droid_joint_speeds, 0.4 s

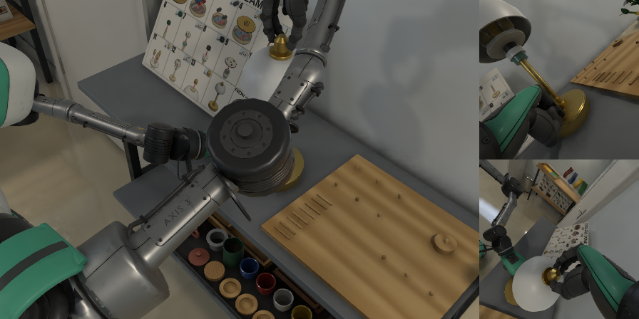R joints 123 19 -83 35 123 -95 -53, 616 -117 314, 1 -1 -100, 18 98 -1, 20, tips 15 29 125, 24 67 126, 6 61 127, -10 40 66, -22 39 60. L joints 75 25 -84 103 6 -53 71, 573 -94 22, 45 -24 -86, -76 40 -51, 0, tips 21 -44 80, 17 -51 125, 6 -44 75, -10 -40 66, -23 -39 60. Torso joints 203. Base. Camera -13 -540 770, 55 45 -71, 64 -77 1

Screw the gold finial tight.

[0.31, 0.59, -0.49, 1.32, -0.45, 0.88, 1.99, 0.98, 0.004, 0.037, -0.010, -0.001, -0.021, -0.004, 0.000, -0.006, -0.006, 0.000, 0.000, -0.009, 0.003, 0.000, -0.011, 0.00, 0.00, 0.00, 0.00, 0.00, 0.01, 0.00, 1.00, 0.000, 0.000, 0.000, 0.000, 0.000, 0.000, 0.000, 0.000, 0.000, 0.000, 0.000, 0.000, 0.000, 0.000, 0.000, 0.001, 0.000, 0.000, 0.000]
